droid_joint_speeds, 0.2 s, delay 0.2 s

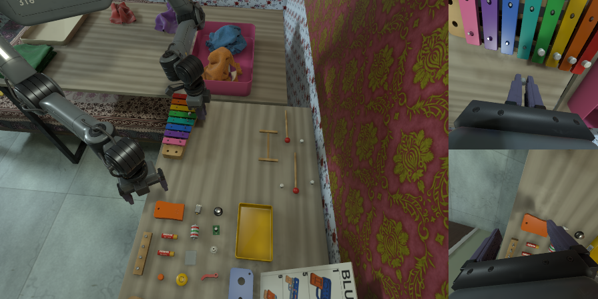R joints 28 -15 -26 66 1 -97 28, 533 32 905, 0 0 -100, 0 100 0, 94. L joints -17 27 -23 124 59 -102 30, 297 297 885, 5 9 -99, -84 54 1, 12. Torso joints 528. Base. Camera 915 115 1618, -50 22 -84, 41 91 0

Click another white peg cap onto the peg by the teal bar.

[0.00, 0.00, 0.00, 0.00, 0.00, 0.00, 0.00, 0.00, 0.04, 0.06, -0.35, 0.00, -0.08, 0.13, 0.40, 1.00, 0.000, 0.000, 0.000, 0.00]
